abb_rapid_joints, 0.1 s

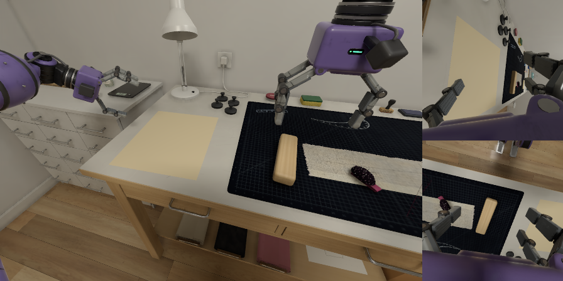R joints 137 70 -81 104 -66 97 -115, 540 -100 241, 0 0 -100, 0 100 0, 128. L joints 76 93 -52 60 -24 69 9, 688 459 151, 49 -70 -53, 30 -43 85, 128. Torso joints 393. Camera 197 23 429, 75 21 -63, 26 -96 0
T_ROB_R: MoveAbsJ [137.2,69.5,-80.5,103.6,-65.7,96.7,-114.6], vmax, fine, tool0;
T_ROB_R: g_MoveTo 127.9;
T_ROB_L: MoveAbsJ [76.2,93.4,-51.6,59.6,-24.1,68.7,8.6], vmax, fine, tool0;
T_ROB_L: g_MoveTo 128.0;
Set_torso [393.4];

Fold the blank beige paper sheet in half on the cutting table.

T_ROB_R: MoveAbsJ [136.5,67.8,-80.5,101.9,-65.2,95.6,-112.3], vmax, fine, tool0;
T_ROB_R: g_MoveTo 128.0;
T_ROB_L: MoveAbsJ [76.1,93.1,-51.6,58.9,-24.1,69.1,8.3], vmax, fine, tool0;
T_ROB_L: g_MoveTo 118.0;
